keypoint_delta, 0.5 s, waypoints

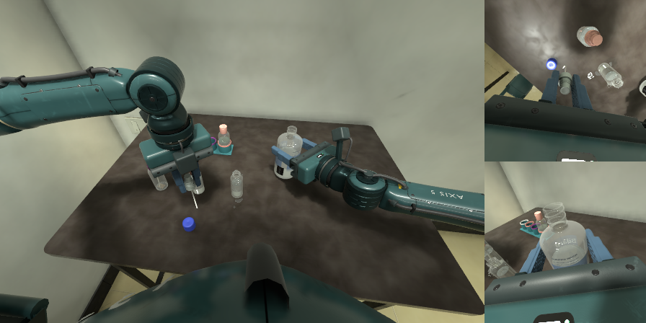R 119 328 389, -53 17 83, 84 -5 55, 64. L -113 318 253, 0 100 0, 84 0 54, 22. Base. Head 5 45. Camera 441, 0 71 71, 100 0 0

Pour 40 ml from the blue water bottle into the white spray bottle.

R500513499506495506491503495 L500500500481500488519500512
